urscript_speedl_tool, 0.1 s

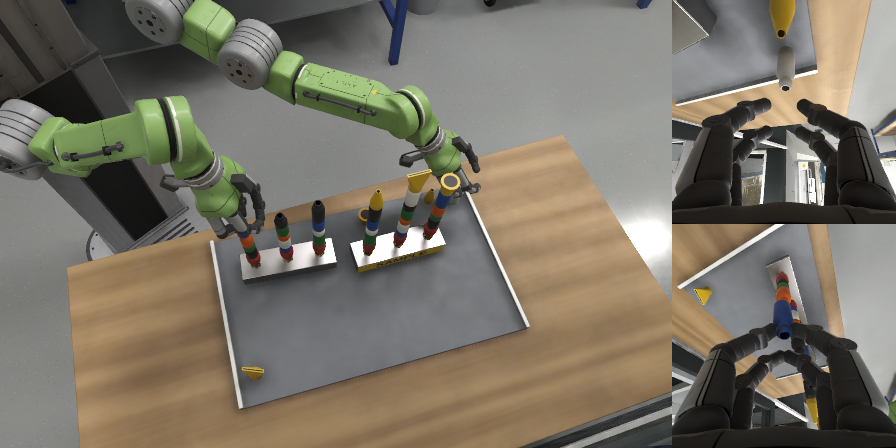R -140 734 375, 27 96 0, 12 -3 99, 10, tips 18 -13 146, 18 13 146, -18 5 146, -18 -5 146. L 292 885 552, 63 77 -8, 12 0 99, 28, tips 19 21 147, 18 -22 147, -18 -21 147, -18 22 147. Base. Camera 992, 1 89 45, 100 -1 0

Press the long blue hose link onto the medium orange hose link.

speedl(in_tool([0.007, 0.002, 0.026, 0.00, 0.00, 0.00]), a=5) # right
rq_move(255) # right
set_thumb([0.000, 0.000, 0.000]) # right
set_index([0.000, 0.000, 0.000]) # right
set_middle([0.000, 0.000, 0.000]) # right
set_ring([0.000, 0.000, 0.000]) # right
speedl(in_tool([0.000, 0.000, 0.000, 0.00, 0.00, 0.00]), a=5) # left
rq_move(199) # left
set_thumb([0.000, 0.000, 0.000]) # left
set_index([0.000, 0.000, 0.000]) # left
set_middle([0.000, 0.000, 0.000]) # left
set_ring([0.000, 0.000, 0.000]) # left
set_base([0.000, 0.000, 0.00])
